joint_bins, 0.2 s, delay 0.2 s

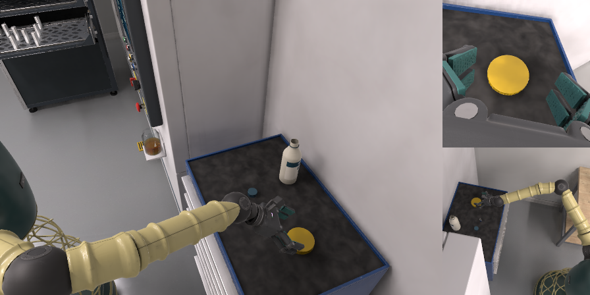R joints 121 48 39 82 60 36 75, 1006 -529 1038, 75 -25 -61, -31 -95 0, 112. Torso joints 630. Camera 621 -946 1888, 25 69 -68, 93 -36 -2

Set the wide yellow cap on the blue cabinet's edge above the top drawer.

128 128 128 128 128 128 128 255 128
